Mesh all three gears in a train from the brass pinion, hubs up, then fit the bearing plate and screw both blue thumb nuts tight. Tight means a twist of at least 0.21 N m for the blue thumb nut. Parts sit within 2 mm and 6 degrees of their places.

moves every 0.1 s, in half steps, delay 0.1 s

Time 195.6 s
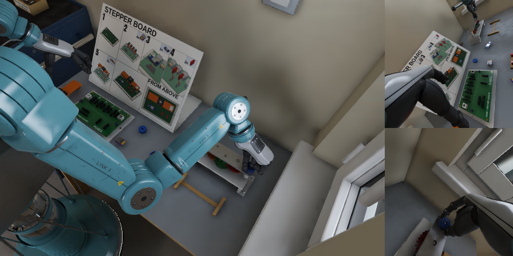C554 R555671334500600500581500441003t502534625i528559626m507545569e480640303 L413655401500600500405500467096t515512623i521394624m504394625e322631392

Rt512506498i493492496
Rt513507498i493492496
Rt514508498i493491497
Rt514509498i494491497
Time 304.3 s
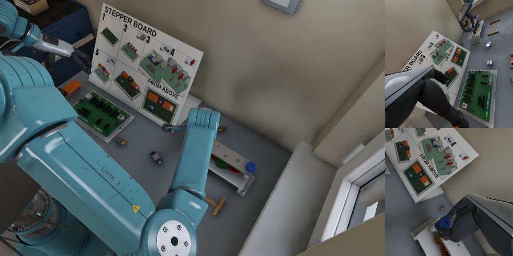C554 R518671360500600500526500597019t517524624i516570625m507545570e496610267 L413655401500600500405500467096t515512623i521394624m504394625e322631392

Rt483507500i516493500
Rt488508500i510492500
Rt497509499i502491499
Rt505510499i496490498
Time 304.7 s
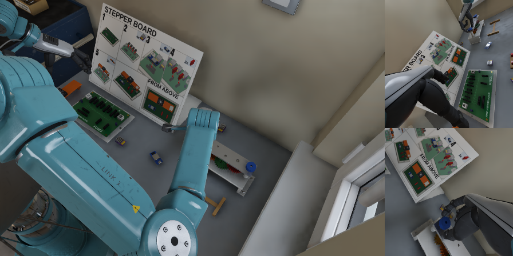C554 R518671360500600500526500597009t498530624i532563625m507545570e496610267 L413655401500600500405500467096t515512623i521394624m504394625e322631392

Rt508510499i494490498
Rt508505500i495493498
Rt508504500i495494498
Rt509504500i494494498
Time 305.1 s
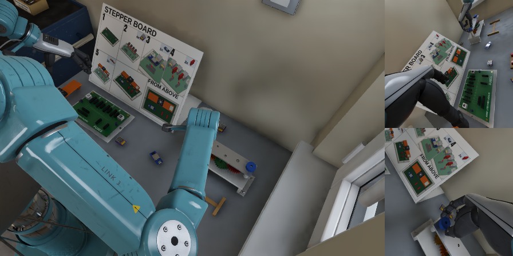C554 R518671360500600500526500597003t501534624i530561625m507545570e496610267 L413655401500600500405500467096t515512623i521394624m504394625e322631392

Rt510504499i493494497
Rt511504498i492494497
Rt512505498i492494497
Rt512506498i493492497
